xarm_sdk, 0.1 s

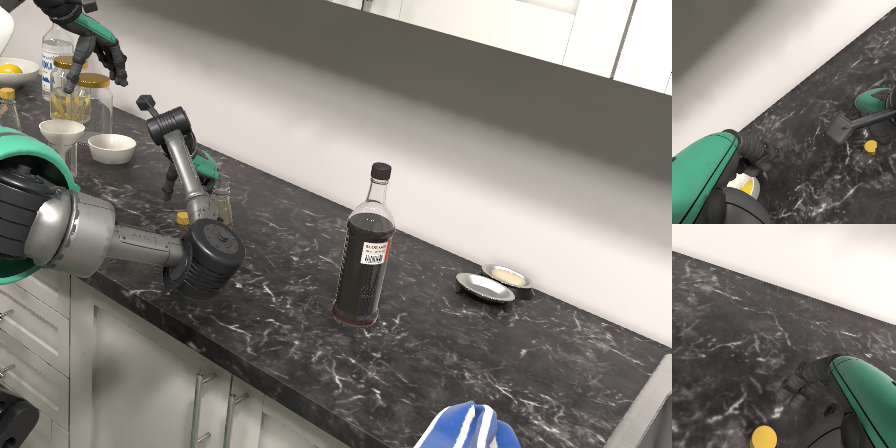R 578 12 73, 4 34 -94, 99 -14 -1, 58, tips 15 10 124, 24 83 126, 6 83 125, -10 40 66, -21 39 60. L 447 124 282, 0 0 -100, -100 0 0, 96, tips 15 12 123, 21 -106 124, 4 -106 125, -13 -107 122, -28 -104 102. Camera -452 -1014 706, 77 49 -41, 59 -80 15
right.set_servo_cartesian([577.7, 12.4, 73.2, -179.6, -19.8, 82.1])
right.set_gripper_position(513)
right.move_thumb(15.0, 10.4, 124.4)
right.move_index(23.8, 83.3, 125.6)
right.move_middle(6.1, 83.5, 125.4)
right.move_ring(-9.9, 40.4, 66.3)
right.move_little(-20.9, 38.7, 59.7)
left.set_servo_cartesian([446.8, 124.1, 282.4, 180.0, 0.0, -90.0])
left.set_gripper_position(850)
left.move_thumb(15.0, 12.0, 123.1)
left.move_index(21.1, -105.7, 124.2)
left.move_middle(4.0, -106.2, 125.3)
left.move_ring(-12.6, -106.9, 121.5)
left.move_little(-28.1, -104.4, 102.2)

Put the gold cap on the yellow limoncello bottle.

right.set_servo_cartesian([579.0, 14.5, 62.8, -179.7, -20.0, 81.9])
right.move_thumb(15.1, 10.3, 124.4)
right.move_index(23.9, 83.2, 125.7)
right.move_middle(6.8, 82.9, 125.3)
right.move_ring(-10.0, 40.6, 66.2)
right.move_little(-20.6, 38.7, 59.8)
left.set_servo_cartesian([446.7, 124.1, 282.4, 180.0, 0.0, -90.0])
